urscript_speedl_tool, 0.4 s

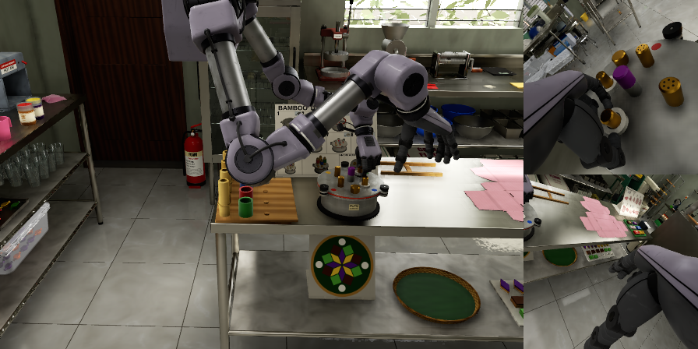R 337 392 905, 0 100 0, 84 0 55, 96, tips 15 -12 123, 26 105 124, 5 106 125, -16 106 122, -40 102 103. L 364 696 1487, 0 100 0, -15 0 99, 20, tips 15 -22 108, 23 -70 110, 5 -44 67, -12 -42 60, -27 -39 54. Base. Camera 806, 0 43 90, 100 0 0

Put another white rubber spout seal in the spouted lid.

speedl(in_tool([0.000, 0.000, 0.000, 0.00, 0.00, 0.00]), a=5) # right
rq_move(0) # right
set_thumb([0.000, 0.000, 0.000]) # right
set_index([0.000, 0.000, 0.000]) # right
set_middle([0.000, 0.000, 0.000]) # right
set_ring([0.000, 0.000, 0.000]) # right
set_little([0.000, 0.000, 0.000]) # right
speedl(in_tool([0.000, 0.000, -0.001, 0.00, 0.00, 0.00]), a=5) # left
rq_move(191) # left
set_thumb([-0.001, 0.010, 0.000]) # left
set_index([0.002, -0.011, 0.001]) # left
set_middle([0.000, 0.000, 0.000]) # left
set_ring([0.000, 0.000, 0.000]) # left
set_little([0.000, 0.000, 0.000]) # left
set_base([0.000, 0.000, 0.000])
